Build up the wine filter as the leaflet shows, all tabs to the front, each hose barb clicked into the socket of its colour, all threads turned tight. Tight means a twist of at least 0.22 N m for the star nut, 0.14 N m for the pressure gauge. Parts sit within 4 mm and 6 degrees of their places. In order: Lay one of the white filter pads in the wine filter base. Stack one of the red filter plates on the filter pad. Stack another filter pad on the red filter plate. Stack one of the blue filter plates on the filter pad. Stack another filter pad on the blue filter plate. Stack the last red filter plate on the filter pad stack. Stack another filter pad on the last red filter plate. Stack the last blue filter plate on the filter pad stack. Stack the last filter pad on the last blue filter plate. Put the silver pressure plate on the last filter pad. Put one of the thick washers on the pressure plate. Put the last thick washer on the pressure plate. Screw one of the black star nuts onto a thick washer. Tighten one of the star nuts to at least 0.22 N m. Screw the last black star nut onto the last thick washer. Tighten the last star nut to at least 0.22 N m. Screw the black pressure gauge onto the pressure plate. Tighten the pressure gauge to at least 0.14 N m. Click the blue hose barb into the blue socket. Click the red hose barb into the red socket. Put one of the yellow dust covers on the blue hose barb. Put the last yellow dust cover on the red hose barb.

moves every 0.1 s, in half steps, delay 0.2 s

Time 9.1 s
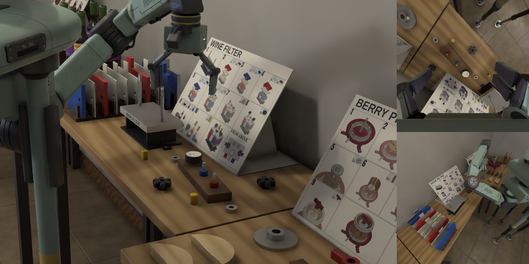C520 R494598592500600500405500533120e446580656

hold
R500496500
R500484500e500484500
R500466500e500466500
R500452500e500454500
R500446500e500450497
R500448500e500450497
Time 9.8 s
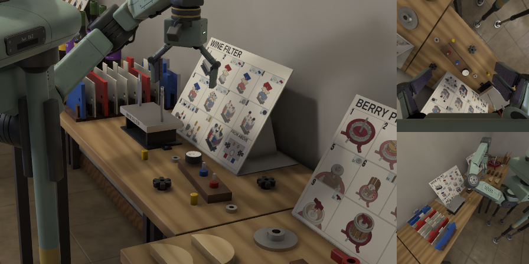C520 R494592592500600500405500533120e446574656

R500450500e499452498
R500458500e500458500
R500458500e500458500
R500460500e500458500
R500462500e501458502
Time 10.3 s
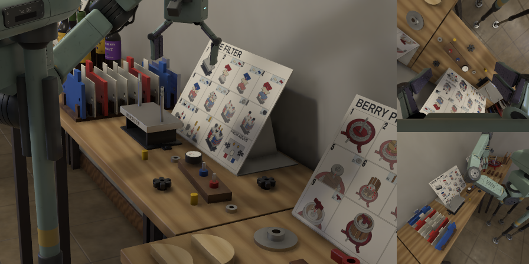C520 R494580592500600500405500533120e446562656

R500472500e501464504
hold
R500498500
hold
hold
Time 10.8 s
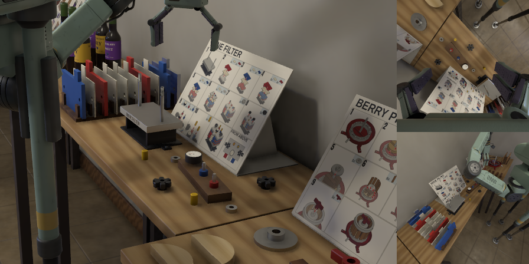C520 R494574592500600500405500533120e446556656

hold
R486460533476516484460e459524545
R473422564452532467460e409542582
R463398586440540456460e381554592
R460398583443540451460e384558577
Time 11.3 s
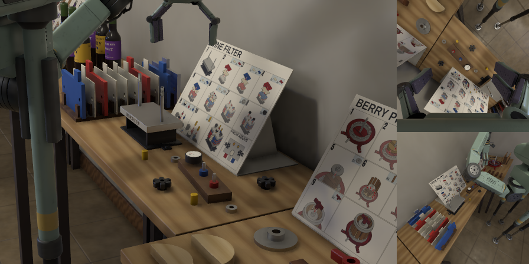C520 R491567598510598484410516541115e438560664

R463398578446536448460e394558560
R462398579449534446460e422570547
R458402580452534443460e459582535
R452404580455536444460
R445414572461538447460
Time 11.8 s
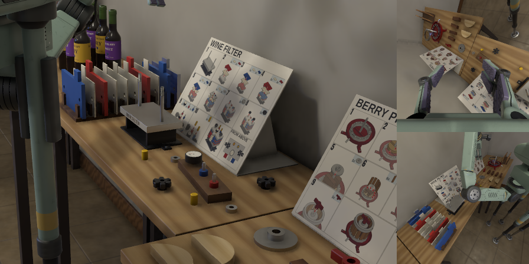C520 R480540619538567437448572545071e415576678

R436418570463540447460
R426426565466542450462
R418432561470546455500
R407438557471552459500
R400444555473556462500
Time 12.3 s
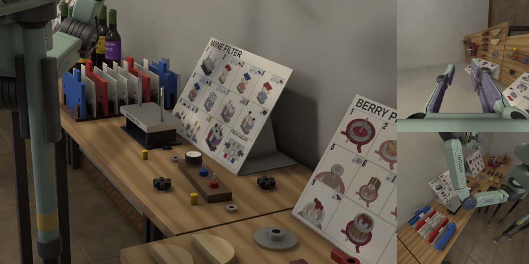C520 R462520636532526409501596528026e420591680

R392454549476560465500
R382458547477566467500
R374466543480570470500
R367470541478574471500
R369478543478576471500
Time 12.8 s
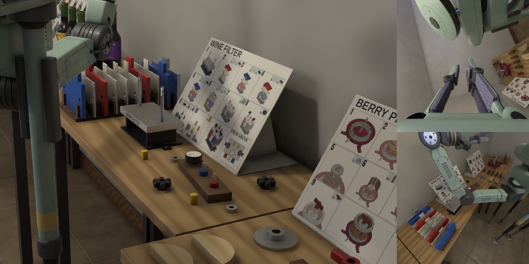C520 R433508648484503401538592497015e431590676

R372486547477576470500
R386498551477568467500
R400512555476562462500
R414526562477558460500
R429540565481554459500
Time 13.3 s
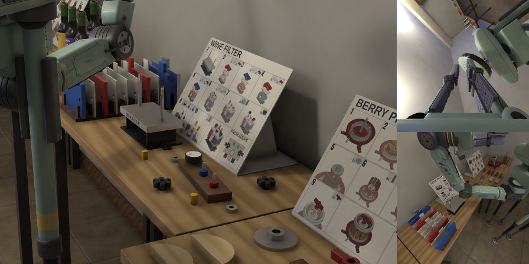C520 R402506660432499427549574453015e445590670

R440554571484550453500
R455566574484546450500
R469582581486542446500
R481596584491536442500
R497610586494532440500
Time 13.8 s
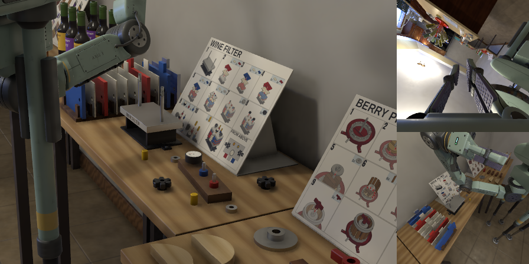C520 R387521678413525458548544424015e456585662

R509624592496530433500e515446469
R524636597496528427500e515424459
R535642598499528425500e503416463
R542650600503530422500e489434481
R545652600504530421500
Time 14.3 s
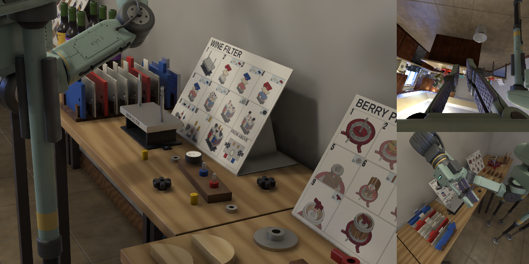C520 R389553702433570477544513411015e458570655

R545648600507532424500
R545648600511534426500
R542648593516532432500
R533632577516526445500
R521590547512516464500
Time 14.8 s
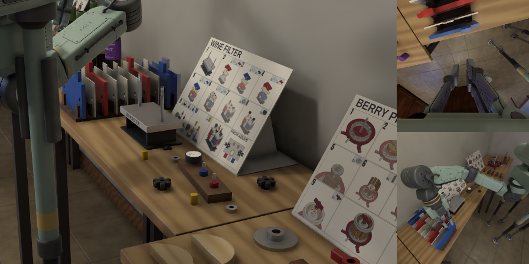C520 R400592727485599494521497402015e451564658

R507540518
R501510502
hold
R500502500
hold
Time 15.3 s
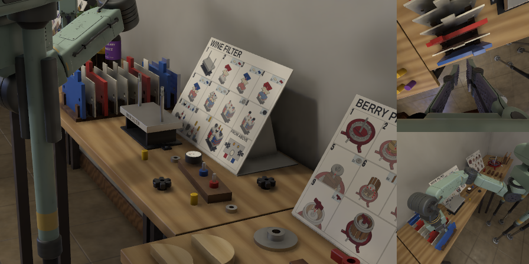C520 R402604733500600500514500401015e449565659

R500500500
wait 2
B500501499
B500503498
B500505496
B501508494
B501510492
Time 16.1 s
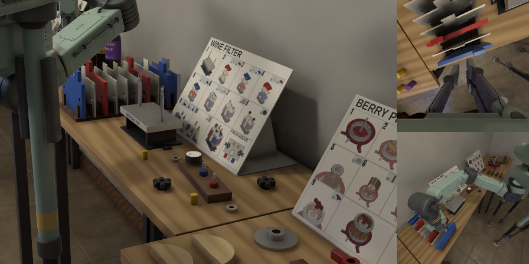C520 R402604733500600500513500401015e449565659

B501512490
B501514488
B501517487
B501519486
B502521484
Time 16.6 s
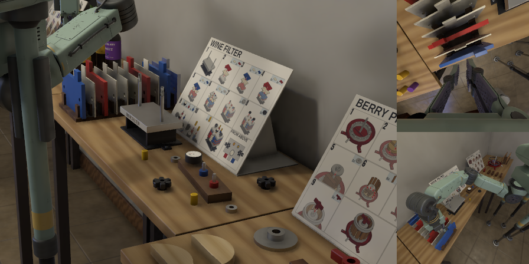C520 R403604735500600500510500401015e448565659

B502522482
B502524480
B502526479
B503528477
B503531475
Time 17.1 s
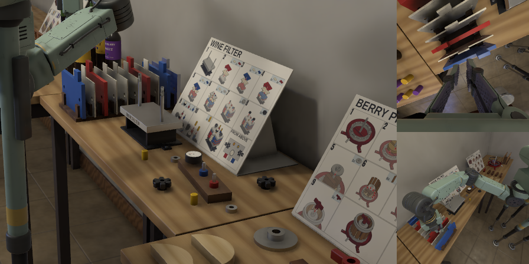C520 R405604738500600500504500400015e445565660

B503532474
B503534473
B503536472
B503537470
B503538469
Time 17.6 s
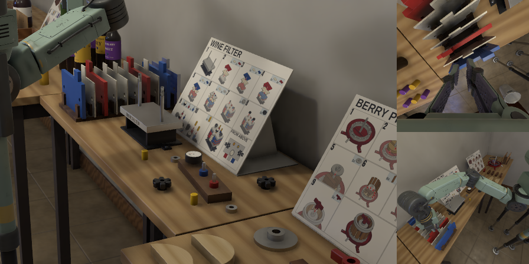C520 R409604742500600500495500400015e440565661

B504539468
B504541468
B504542466
B504543466
B504544465
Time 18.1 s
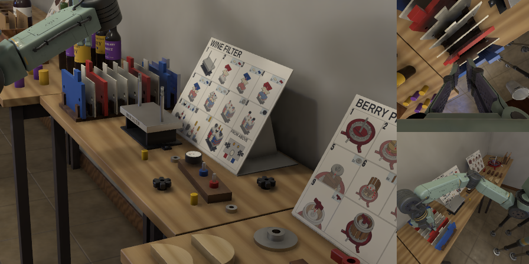C520 R413604747500600500483500401015e436565662

B504546464
B505547462
B505547462
B505548461
B505548461
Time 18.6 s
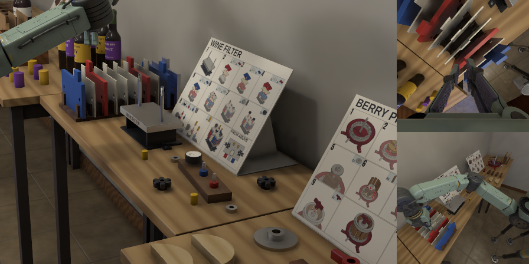C520 R419604751500600500471500404015e430565664

B505548462
B505549461
B505549460
B505549460
B505550460
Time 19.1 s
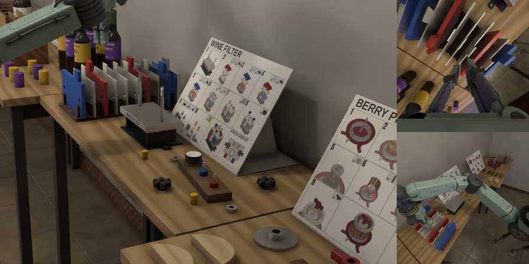C520 R426604755500600500458500409015e425565668

B504549462
B504548461
B505548461
B505548461
B505548462
